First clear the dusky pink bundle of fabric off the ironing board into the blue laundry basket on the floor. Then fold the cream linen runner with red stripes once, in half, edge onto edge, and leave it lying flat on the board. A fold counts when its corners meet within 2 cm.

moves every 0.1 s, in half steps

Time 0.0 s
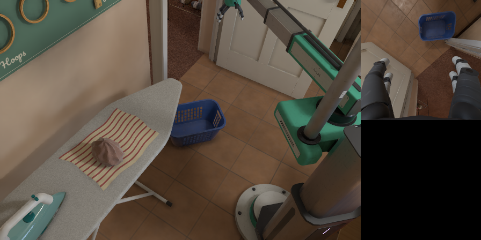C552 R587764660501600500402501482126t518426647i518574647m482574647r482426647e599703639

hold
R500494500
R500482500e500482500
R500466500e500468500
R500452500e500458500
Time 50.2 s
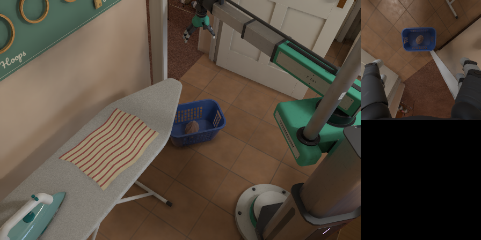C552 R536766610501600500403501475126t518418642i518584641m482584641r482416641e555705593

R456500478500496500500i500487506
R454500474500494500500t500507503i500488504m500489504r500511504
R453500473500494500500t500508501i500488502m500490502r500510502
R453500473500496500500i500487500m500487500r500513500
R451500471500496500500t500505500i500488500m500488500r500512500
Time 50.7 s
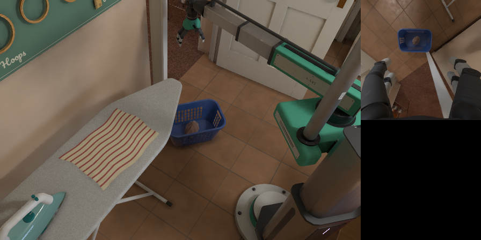C552 R523766602501600500405501470118t518432647i518565647m482566647r482434647e543705587

R450500470500494500500t500506500i500489500m500489500r500511500
R449500468500494500500t500509500i500488500m500489500r500511500
R448500466500496500500t500509499i500488500m500488500r500512500
R447500465500496500500t500508499i500489500m500489500r500511500
R445500463498494501500t500508500i500488500m500489500r500511500
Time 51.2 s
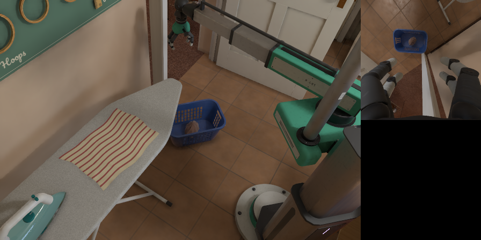C552 R509766593502600500406502466088t518443647i518547647m482548647r482452647e530705579

R443500460498494501500t500509500i500488500m500488500r500512500
R441500457500494500500t500510500i500488500m500488500r500512500
R441500454500494500500t500510500i500489500m500488500r500512500
R444500454500494500500t500510500i500495500m500495500r500505500
R444500454500494500500t500509500i500495500m500495500r500505500
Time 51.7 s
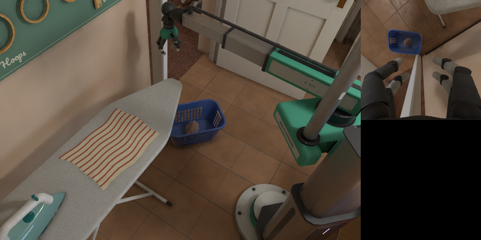C552 R495766582501600500408501461061t518456647i518533647m482534647r482466647e515705568

R442500451500494500500t500512500m500496500r500504500
R442500448498494501500t500502500i500495499m500495499r500505499
R441500447498494501500t500512497i500480494m500479494r500521494
R446500450501494502500t500505500i500499500m500499500r500501500
R467500469t500511498i500489497m500489497r500511497
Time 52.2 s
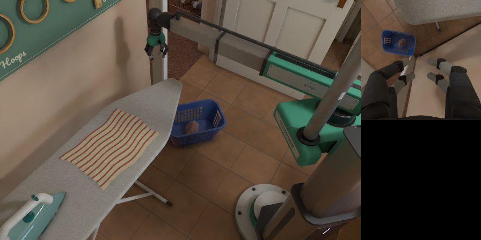C552 R477766566501600500411501455032t518472645i518519644m482519644r482481644e501705556

R492500489500498500500t500499502i500510503m500510503r500490503
Rt500498501
Rr500491502
hold
hold
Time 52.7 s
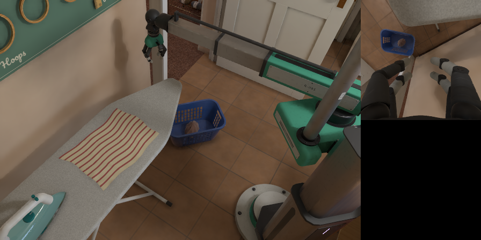C552 R476766565501600501411501454041t518471647i518528647m482528647r482472647e500705555

R493500483
R485500463500498500500
R480500453500496500500
R477500452500496500500
R475500449500496500500
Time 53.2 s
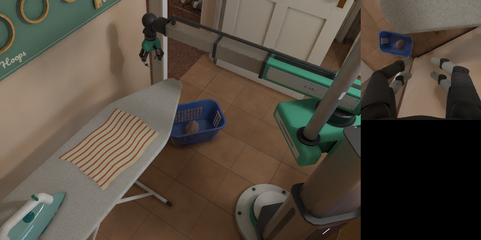C552 R472766556501600501412501452042t518471647i518529647m482529647r482471647e496705546

R474500445500494500500
R474500437498494501500
R476500433498496501500
R473500430500494500500
R471500430500494500500
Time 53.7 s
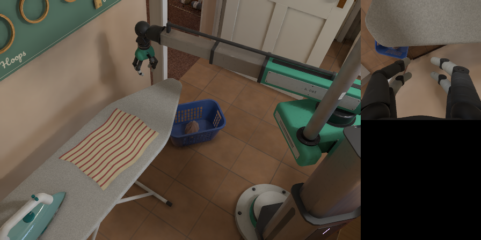C552 R466766540501600500414501448042t518471647i518529647m482529647r482471647e490705531

R467500425500494500500
R466500423500494500500
R465500419500494500500
R464500417498494501500
R464500417498492501500
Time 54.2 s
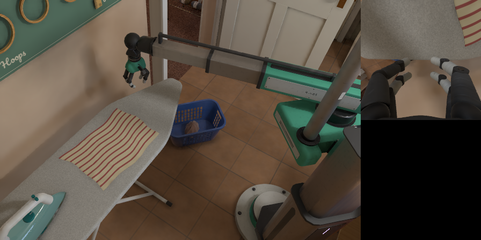C552 R456766516501600501418501443042t518471647i518529647m482529647r482471647e482705511

R465500419500492500500
R465500416500494500500
R464500415499494498500
R466500413499492498500
R466500413498492501500
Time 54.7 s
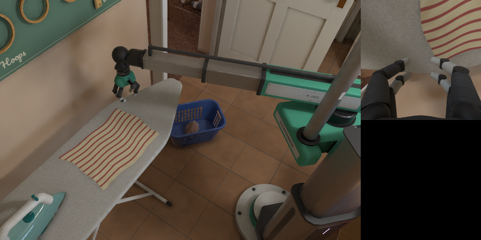C552 R447766492502600501422502437042t518471647i518529647m482529647r482471647e472705490

R466500413498492501500
R463500416500494500500
R463502416500494500500
R463500413500492500500
R463500413500492500500
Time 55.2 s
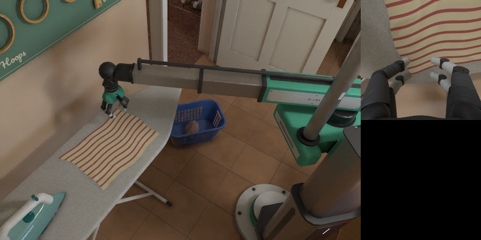C552 R437766468501600501427502432042t518471647i518529647m482529647r482471647e463705469

R463500416498494501500
R465500419498494501500
R466500421500492500500
R466500423500494500500
R465500426500494500500
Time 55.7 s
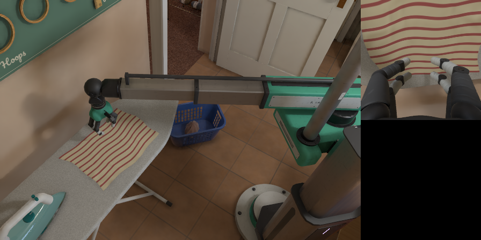C552 R427766445501600501431501427042t518471647i518529647m482529647r482471647e453705448

R467500428498494501500
R469500428498494501500
R472500431500494500500
R474500435500494500500
R474500437
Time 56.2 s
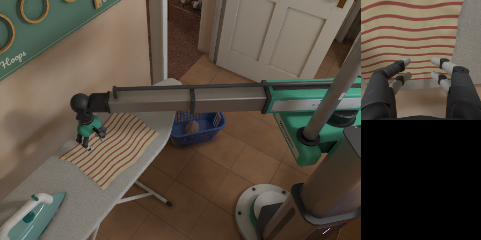C552 R420766427501600501435501424042t518471647i518529647m482529647r482471647e445705431

R474500442500496500500
R476500448500494500500
R479500451
R482500456498496501500
R486500461
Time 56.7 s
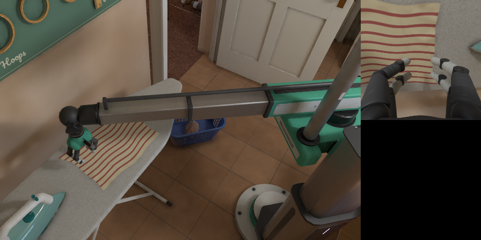C552 R413766411501600501439501421042t518471647i518529647m482529647r482471647e439705418

R492500476500498500500
hold
R500500500
hold
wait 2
R501502502
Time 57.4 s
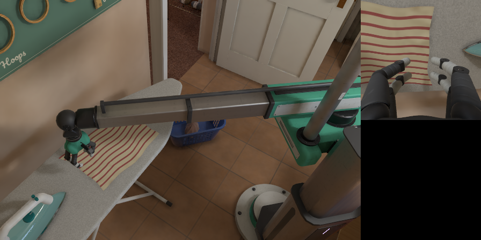C552 R412766407501600501440501420042t518471647i518529647m482529647r482471647e437705415

R500514500e498514501
R500532500e498530501
R500548500e498542501
R500554500e498544501
R500554500e498544501
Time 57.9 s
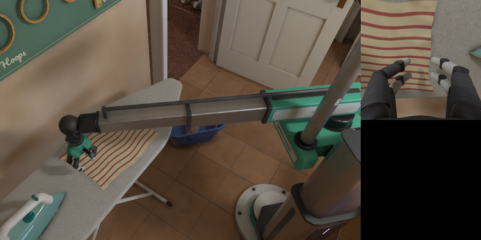C552 R412774407501600501440501420042t518471647i518529647m482529647r482471647e438714415

R500554500e498542501
R500548500e498542501
R500534500e498534501
hold
hold
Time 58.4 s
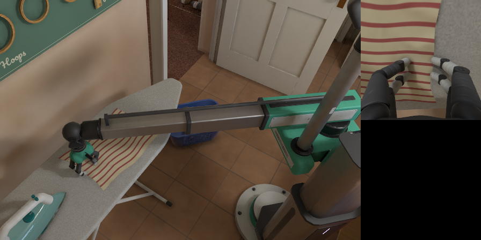C552 R412784408501600501440501420042t518471647i518529647m482529647r482471646e438723415

hold
hold
hold
R498504501
R498506501i500501500
hold
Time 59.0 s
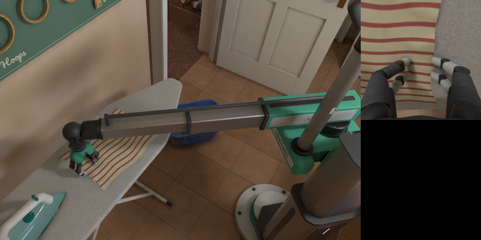C552 R412784408500600500440501420043t518471647i518529646m482529647r482471646e437723415

R497506500r500500501
Rm500499500r500500501
Ri500500501
hold
Rt500501500
Rt500505500i500496501m500495500r500504501
hold
Rr500505500
Rt500504500i500500501m500496500r500505500
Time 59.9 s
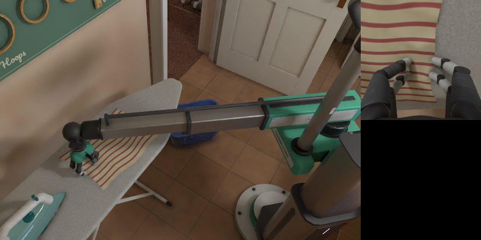C552 R412784408501600501440501420041t518473647i518530646m482525647r482472646e437724415

Rt500508498i500488498m500489497r500512497
Rt500520493i500472491m500474490r500528490
Rt500529487i500459482m500463481r500539481
Rt500523490i500467486m500472486r500529486
Rt500508498i500489497m500487496r500513496
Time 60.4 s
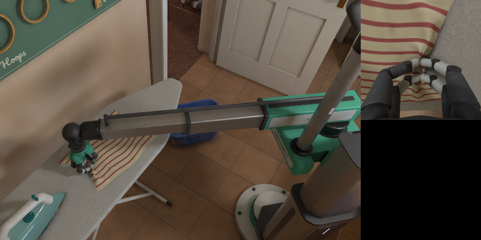C552 R412785408501600501440501420000t518491641i518507639m482505640r482494640e437724415

Rt500504501i500495501m500494500r500506500
R500502500t500501502i500500502m500498501r500502501
Rt500500501i500501502m500500501r500500501
Rt500500501i500502502m500502502r500499502
Rt500498502i500504503m500503503r500497503
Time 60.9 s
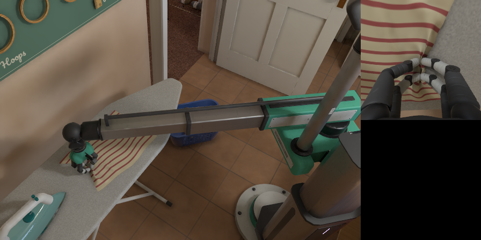C552 R412785408500600501440501420002t518491644i518509644m482506643r482492643e437724415

Ri500505502m500504503r500496503
Ri500504502r500496502
Rt500497502i500504502m500503502
Ri500504502r500497502
Rt500501500i500497499m500496499r500504499
Rt500511496i500484493m500482491r500518492
Rt500521489i500470482m500469480r500530481
Rt500524486i500466478m500465475r500535476
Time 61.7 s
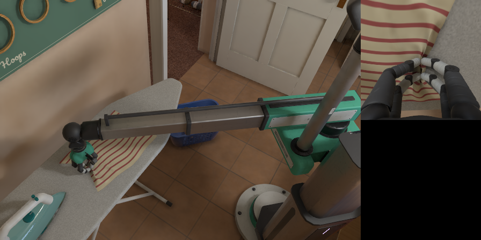C552 R412785408501600501440501420000t518493644i518508644m482506644r482493644e437724415

Rt500524485i500466477m500465475
hold
hold
R499498498
R499486498e500484500
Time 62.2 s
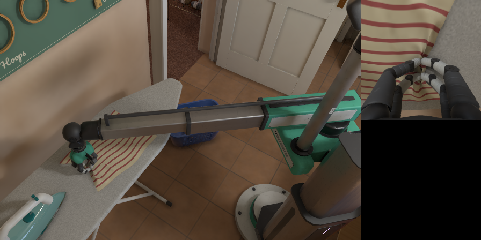C552 R412785408501600501440501420000t518493644i518508644m482505644r482494643e438724415

R499470498e498468501
R500456500r500534476e498460501
R500458500i500466477m500464474e498458501
R500468500t500524485e500468500
hold
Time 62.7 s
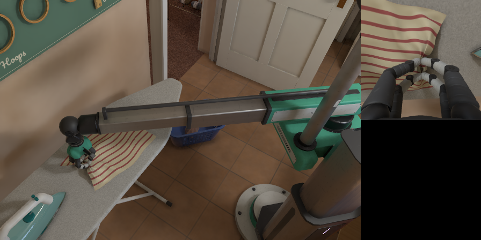C552 R412775408501600501440501420000t518493644i518508644m482506645r482496643e438714415

Rm500464473
hold
hold
hold
hold
R504500505495500504500
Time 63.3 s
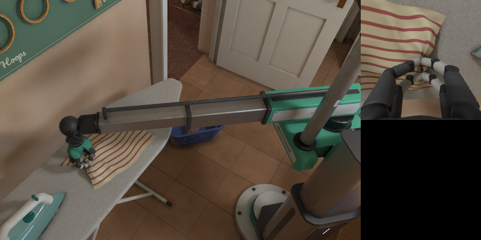C552 R412775408500600500440500420000t518494644i518508644m482506645r482496643e438714415

R508498511490500507500
R513498518487500510500
R511496519486500511500
R511496519484500512500
R515494521482500513500
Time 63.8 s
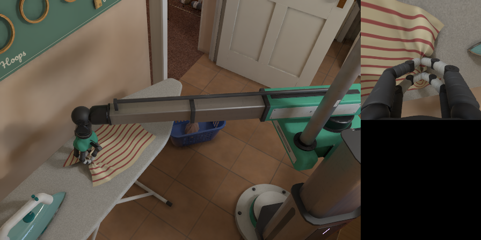C552 R415774412490599487440484421000t518494644i518508644m482506645r482496643e446714425

R517490523482498513500
R518488524482498513500
R519486526481500514500
R521486525481500514500
R519484526481500511500
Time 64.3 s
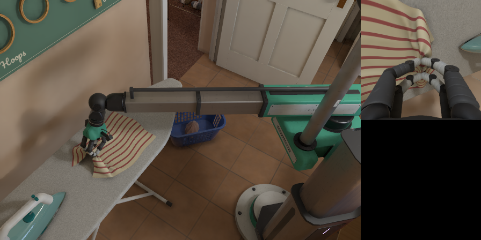C552 R420769419478593470445462426000t518494644i518508644m482506645r482496643e458714440

R519482526481500511500
R519482526484498512500
R521482525486498511500
R518482524487500510500
R516484525489500508500
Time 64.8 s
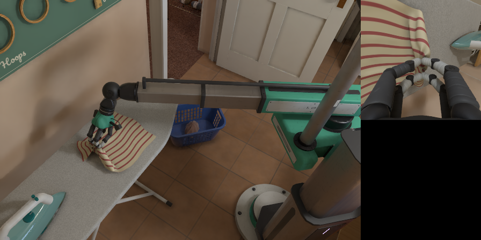C552 R425763426469585457450447432000t518494644i518509644m482507645r482496643e469714454

R517486523490500507500i500465476
R515488521492500506500
R515490521494500505500r500531478
R514494519495498504500
R513496518497498502500
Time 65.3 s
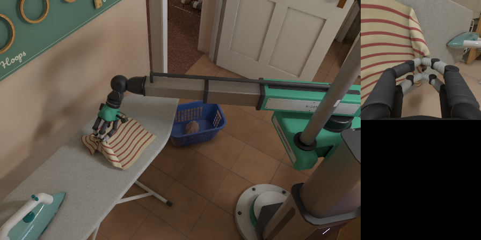C552 R430760431466580451453440435000t518494644i518509644m482507645r482496642e475714462

R512496516497500502500
R511498514
R510500513
R505500506
hold
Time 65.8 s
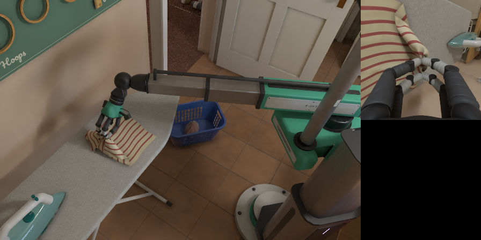C552 R432760434465579450453439436000t518494644i518509644m482507645r482496642e479714466

hold
hold
hold
hold
R504500505
R507502510
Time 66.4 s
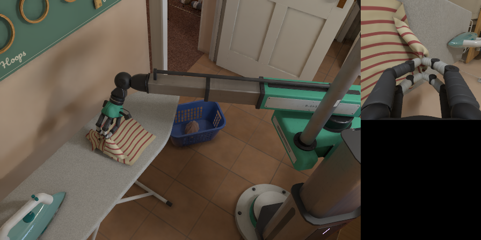C552 R432760435465579450453439436000t518494644i518509644m482507645r482496642e479714466

R508502511
R508502511502498499500
R511504514503498498500
R511506514505500496500
R511508514506500495500
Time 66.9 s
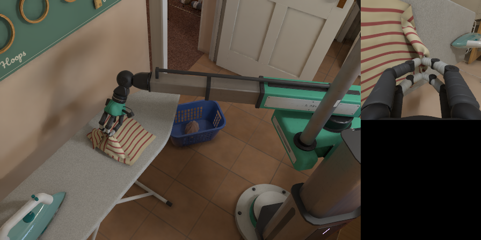C552 R435761439467581452452442434000t518494644i518509644m482507645r482496642e480714469

R510512517508500494500
R511514519510500493500
R513514518511500492500
R515516517513500490500
R515518517514500489500
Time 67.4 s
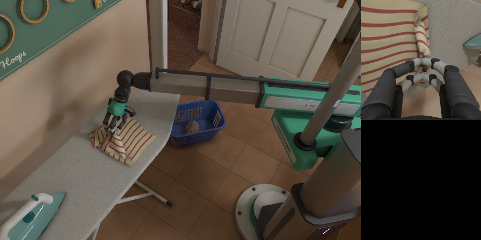C552 R439766443473588461449453429000t518494644i518509644m482507645r482496642e481714469

R513518518516498488500
R512518516518498487500
R512516516520500487500
R515516517520500487500
R513514515519500486500
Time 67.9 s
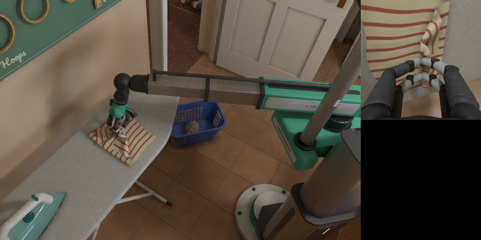C552 R443771449485596477445472421000t518494644i518508644m482507645r482496643e478714465

R509512516519500486500
R508510514518498487500
R508508514519500489500
R507506512517500490500
R507504510514500489500t501525485
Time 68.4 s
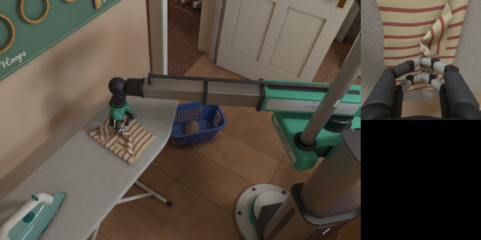C552 R445774453496600494443492418000t518493644i518508644m482507645r482496643e474714460

R507502510514500489500
R508502507513500490500
Rr500532477
hold
hold
R498502501
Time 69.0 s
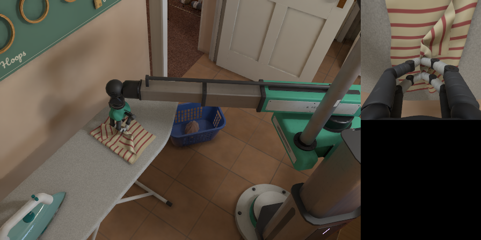C552 R446775454501600501443501418000t518494644i518508644m482507645r482496643e472714457

R498510501e500510500
R500524500e500524500
R500532500e502532499
R500528500e502528499
hold
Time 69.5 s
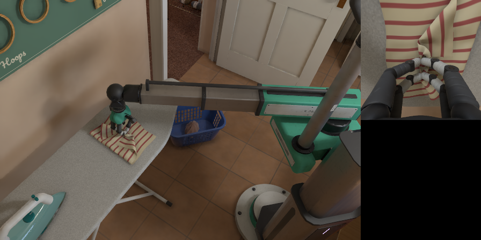C552 R446781454501600501443501418000t518494644i518508644m482507645r482496643e472720457

hold
hold
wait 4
Rt500523486i500468479m500466476r500529480
Rt500509494i500483491m500482489r500513492
Rt500491501i500506501m500506499r500491502
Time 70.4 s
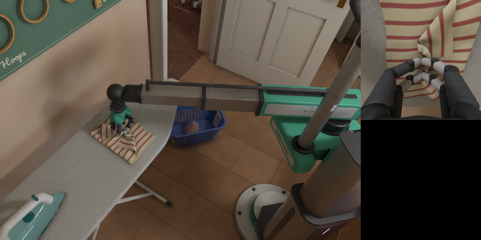C552 R446781454501600501443501418000t518493644i518508644m482507645r482496643e472720457

Rt500483502i500516503m500517501r500481504
Rt501481502i500519503m500522503r500477505
Rt501488502i500514503m500515503r500485503
Rt500496501i500505501m500506501
Rt500501500r500499500
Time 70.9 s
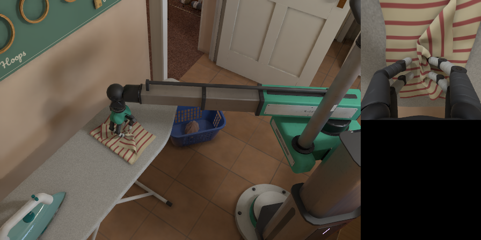C552 R446781454501600501443501418034t518475647i518524647m482524647r482476647e472720457

hold
hold
R500502500
R500506500
R500510500
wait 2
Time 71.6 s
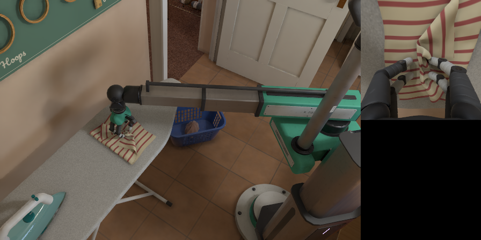C552 R446782454501600501443501418033t519476646i518524647m482524647r482476647e472721457

hold
hold
R504500505
R508500511
R510500517
R510500517
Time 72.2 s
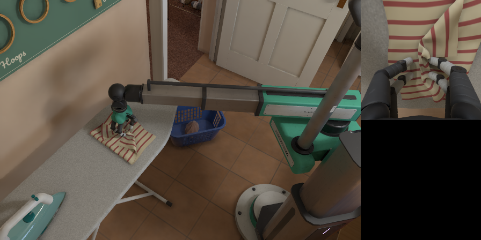C552 R447782456501600501443501418033t519476646i518524647m482524647r482476647e473721459

R512500516
R512500516
R511500514
R508500511
hold
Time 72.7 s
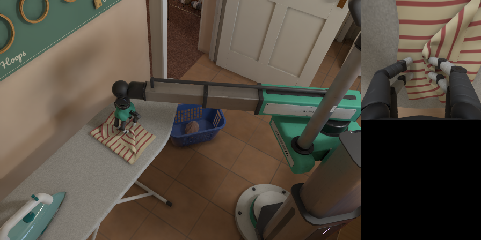C552 R451782460501600500443501418033t519476646i518524647m482524647r482476647e476721463

hold
hold
R505500506
R511500514
R514500519
